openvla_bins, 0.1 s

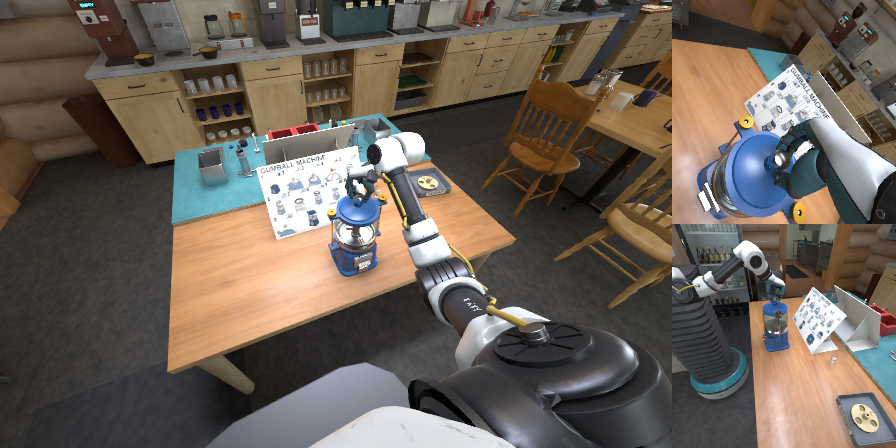R 72 -83 775, 1 67 75, -77 -47 43, 21, tips 14 30 123, 24 68 125, 6 65 124, -10 41 61, -21 40 55. Base. Head -25 48. Camera 839, 0 -67 -74

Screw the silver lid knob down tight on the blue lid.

128 128 128 128 156 159 16 128 127 129 128 129 128 128 128 128 128 128 127 128 128 128 128 128 128 128 128
